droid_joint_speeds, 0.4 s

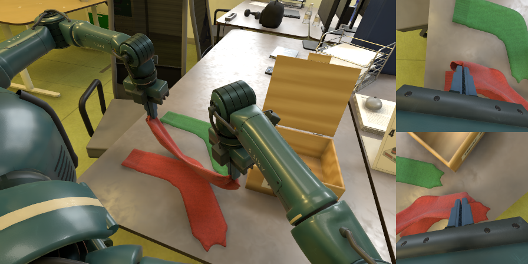R joints 86 50 -74 121 -100 99 -101, 428 -192 129, 24 -4 -97, -18 -98 -1, 3. L joints 99 36 -89 115 -94 95 -80, 427 119 129, 21 8 -97, 37 -93 0, 3. Torso joints 231. Base. Camera 84 -372 532, 59 52 -62, 70 -71 7

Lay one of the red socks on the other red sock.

[-0.07, 0.22, 0.02, 0.24, 0.06, -0.02, 0.03, 0.95, -0.04, -0.06, 0.00, 0.21, 0.01, -0.01, 0.26, 0.95, 0.000, 0.000, 0.000, 0.000]
